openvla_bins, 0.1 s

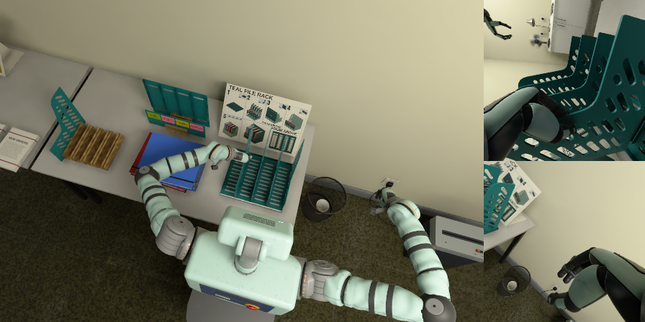R 509 153 1220, -5 43 90, 27 -86 43, 27, tips 12 20 105, 18 59 105, 3 59 105. L 17 -21 1494, 23 -12 97, -94 -27 19, 0, tips 12 -33 104, 17 -42 106, 4 -43 106. Base. Camera 1523, 5 -43 -90

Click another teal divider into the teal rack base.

128 128 128 128 128 128 84 128 128 128 128 128 128 128 128 128 129 128 127 127 128 128 0 128 128 128 128 128 128 128 128 128 128 128 128
